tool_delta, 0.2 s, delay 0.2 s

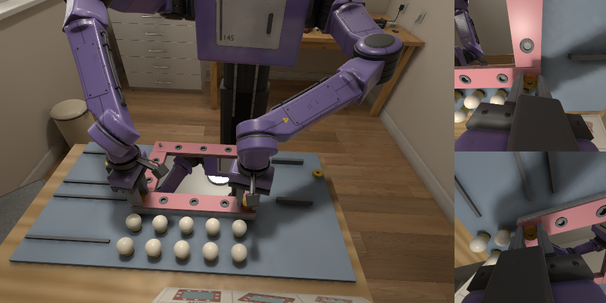R -212 517 363, 0 100 0, 16 0 99, 28. L 65 517 350, 0 100 0, 96 0 -26, 27. Base. Camera 1398, 2 70 72, 100 -3 0

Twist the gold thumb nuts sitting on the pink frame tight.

R499499500501500509490 L500500500500500505492 B500500500
